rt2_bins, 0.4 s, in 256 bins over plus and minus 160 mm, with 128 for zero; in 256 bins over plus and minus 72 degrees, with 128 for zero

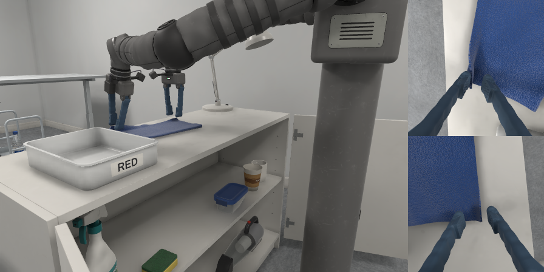R 625 -147 826, 0 0 -100, 94 -34 0, 40. L 710 116 826, 26 -10 -96, -90 33 -28, 21. Camera 84 878 1035, 36 -90 -26, -93 -37 0

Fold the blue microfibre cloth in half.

0 92 135 151 128 128 128 173 94 146 151 133 140 128 173
